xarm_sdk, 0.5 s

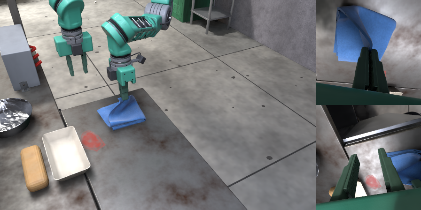R 445 54 1056, 0 0 -100, -71 71 0, 36. L 475 237 1006, 5 5 -100, 71 70 8, 3. Base. Camera 1133 538 1561, -75 -21 -62, -29 96 3
right.set_servo_cartesian([445.1, 53.8, 1055.7, -179.8, 0.0, -134.9])
right.set_gripper_position(295)
left.set_servo_cartesian([475.1, 237.1, 1005.9, 175.6, 0.0, 135.0])
left.set_gripper_position(26)
base.move(0.0, 0.0, 0.0)

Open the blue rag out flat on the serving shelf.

right.set_servo_cartesian([436.6, 98.4, 1035.0, -179.8, 0.2, -134.9])
left.set_servo_cartesian([491.3, 308.0, 1039.3, 179.5, 0.0, 134.9])
left.set_gripper_position(0)
base.move(-0.2, -0.1, 0.0)
